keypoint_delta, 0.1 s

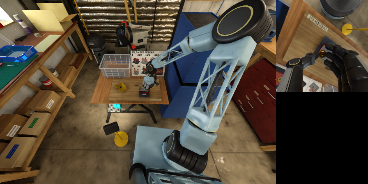R 114 741 575, 0 100 0, -85 0 -52, 20, tips 0 -21 175, 30 19 177, 0 22 178, -30 18 177. Camera 871, 0 82 57, 100 0 0

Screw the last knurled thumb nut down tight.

R500499500490500482510500518t500507497i500497499m500492497r500497499
